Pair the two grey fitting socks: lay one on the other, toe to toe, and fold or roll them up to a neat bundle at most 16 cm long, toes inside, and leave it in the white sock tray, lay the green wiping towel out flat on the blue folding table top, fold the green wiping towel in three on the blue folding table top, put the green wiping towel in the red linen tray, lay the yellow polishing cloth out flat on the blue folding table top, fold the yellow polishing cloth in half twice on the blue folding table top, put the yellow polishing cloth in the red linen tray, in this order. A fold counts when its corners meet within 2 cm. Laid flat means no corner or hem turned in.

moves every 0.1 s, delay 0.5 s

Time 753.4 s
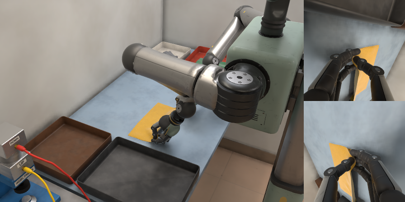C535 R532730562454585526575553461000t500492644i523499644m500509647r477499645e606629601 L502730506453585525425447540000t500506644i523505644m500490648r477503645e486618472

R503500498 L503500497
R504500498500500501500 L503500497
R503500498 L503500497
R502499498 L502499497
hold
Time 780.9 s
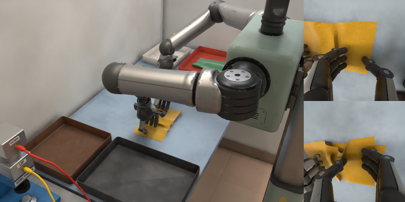C535 R506731560489598481547522585036t500472645i523525647m500526647r477526647e573621595 L494731527510598517452520414036t500527645i523474646m500474646r477474647e472623451

R505501505
R504502506i500503501m500502501
R504502506
R505501506r500503501
R506502506i500504501m500503501
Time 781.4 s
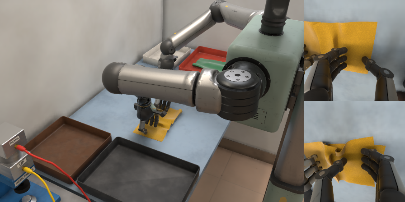C535 R507732562489598481547522585035t500472645i523524646m500525646r477525646e575621596 L494731527510598518452520414036t500528645i523474646m500474646r477474647e472623451

R505502506i500504501m500503501
R505502506m500504501r500503501
R505502506i500504501 Lt500504500
R505502506i500505501
R506502506
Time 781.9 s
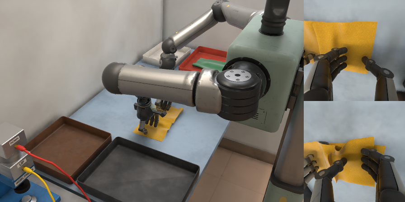C535 R509732565489598481547522585035t500472645i523525646m500525646r477525646e577620597 L494731527510598518452520414036t500528645i523474646m500474646r477474647e472623451

R506502506m500504501r500503501
R505502506
R505502506m500504501r500504501 L500502498t500503501
R505502506i500505502
R505502506m500505501 L500503498
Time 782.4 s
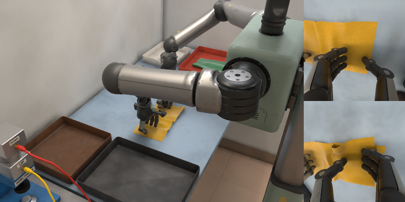C535 R511732569489598481547522585035t500472645i523525646m500525646r477525646e580620598 L494731527510598518452520414037t500528645i523474646m500474646r477474647e472623451

R506502507
R505502505
hold
R502502501 Lt500504502
Ri500506501
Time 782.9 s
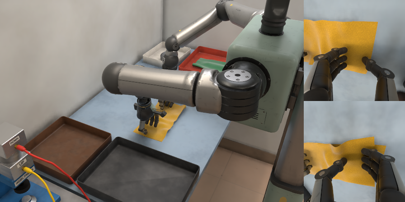C535 R513732572489598481547522585035t500472645i523526646m500525647r477526646e582620599 L494731527510598518452521414036t500528644i523474646m500474646r477474647e472623451

hold
hold
R502499501i500506501 L501501499
R501497501 L500498499
R501493500501501499500 L500495499
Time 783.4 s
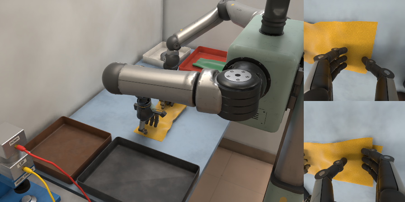C535 R514732573489598481547522585036t500472645i523525647m500526647r477526647e583619599 L494731527510598518453520414036t500527645i523474646m500474646r477474647e472623451

R501491499502504499500m500501500r500499500 L501492499
R500493499502508499500i500498499m500497499r500498499 L501491499t500500499
R501497500503512497500i500496499r500497499 L500491499t500498499
R501499503504514497500i500496499 L498492500t500497499
R500499504504514497500i500497500m500498500r500499500 L495494502
R500499505504514497500 L494496503
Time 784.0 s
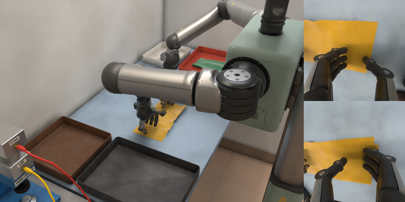C535 R514729574490598482550520584040t500472645i523531648m500530647r477529647e584618599 L494729527510598518453520414039t500531646i523474646m500474646r477474647e472622451

R499499506504515497500i500499500 L494496504
R500499508504515496500 L493497504
R500499510504514497500 L493497504501499500500
R501499511504513497500 L494497504
R501498511504513497500 L494498504
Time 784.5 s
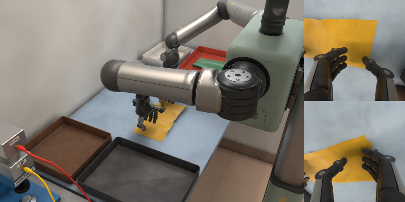C535 R514729577491599491570512570036t500472645i523527647m500526647r477526646e582618599 L492726528511598518453521414037t500528645i523474646m500474646r477474647e472620451

R500498511504512497500 L493499504
R500498511504511497500 L493499503
R500499508503509498500 L495499502
R500499506502506499500 L497499501
R501499502501503499500 L499499500
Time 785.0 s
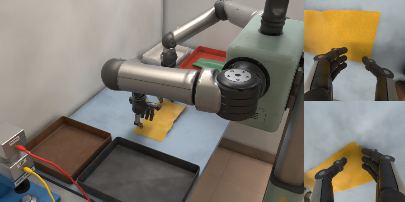C535 R514729583496600499587503549036t500472645i523526647m500526647r477526646e579619598 L488725531510598519453521414037t500528645i523474646m500474646r477474647e472620452

hold
hold
R500499499t500498500i500502500m500502500r500502500
Rt500496500i500504500m500504500r500504500 L500500499
hold
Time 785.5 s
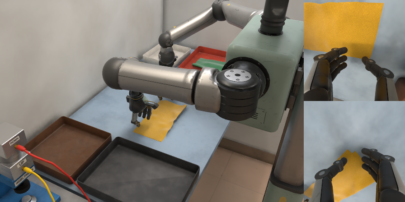C535 R515729588500600504593498537036t500472645i523526647m500526647r477526646e577619597 L485725533510598519453521414037t500528645i523474646m500474646r477474647e473620453

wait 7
R500499497500502500500t500504500i500496500m500496500r500497500
R498499496499504499500t500505500i500495500m500495500r500495500
R497500494498505499500t500505500i500495500m500495500
R497500492497507498500t500505500i500495500m500495500r500495500
R496500492496509497500t500504499i500498499m500498499r500498499
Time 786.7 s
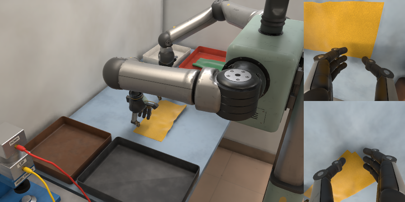C535 R514729588500600504593498537044t500469645i523530647m500530647r477530647e576619597 L485725533510598519453521414037t500528645i523474646m500474646r477474647e473620453

R495500492496509497500t500512496i500493498m500493498r500494498
R496500493496509498500t500501500i500499500m500499500r500498500
R497500494496509498500t500506499i500497500m500497500r500497500
R498501496496509497500t500496502i500502501m500502501r500501501
R498501497496509497500
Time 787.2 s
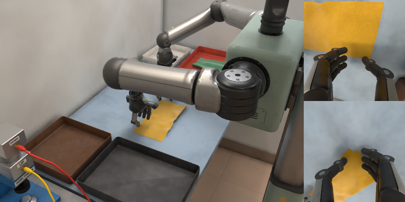C535 R513729585503600500596497527032t500474645i523524647m500524647r477525647e573620595 L485725533510598519453521414037t500528645i523474646m500474646r477474647e473620453

R499503498497507498500
R500505498499504499500
R501504498
R501502499500501500500
R501501499
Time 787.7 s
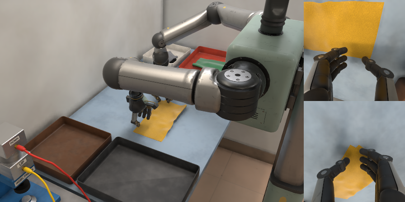C535 R511730583508599490599493509026t500478644i523522646m500522646r477522646e570623594 L485725533510598519453521414037t500528645i523474646m500474646r477474647e473620453

hold
hold
hold
hold
R501500499
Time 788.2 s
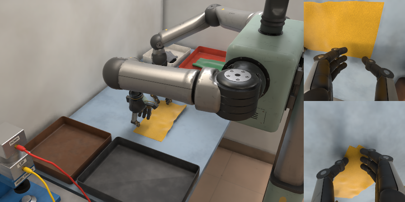C535 R511732582508599489600492505029t500476645i523523646m500522646r477522646e569624593 L485725533510598519453521414037t500528645i523474646m500474646r477474647e473620453

R500501500
R500501500500499500500
hold
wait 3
R501501499
Rt500498500
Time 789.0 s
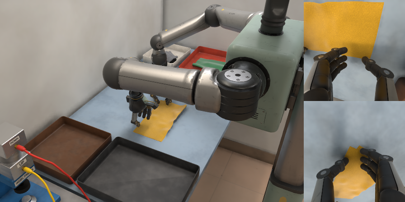C535 R510733583508599488600493506028t500477645i523523646m500522646r477522646e569625593 L485725533510598519453521414037t500528645i523474646m500474646r477474647e473620453

hold
Rt500498501
Rt500497501
R501501499
hold
hold
hold
R501501499500500501500
R501501499500501502500t500496502
R502501499500501502500
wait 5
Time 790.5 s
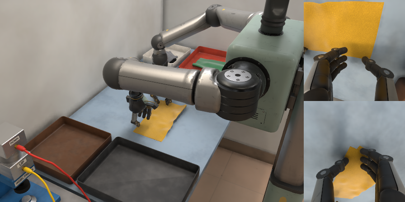C535 R510733583506599488600495505028t500476645i523523646m500522646r477522646e571625594 L485725533510598519453521414037t500528645i523474646m500474646r477474647e473620453

R501500499
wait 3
R500501499500500501500t500497500
R500501499500500502500
R501500499500500503500
R501501498500500503500
R501501498500500502500t500501499
R500500499500500502500t500502499
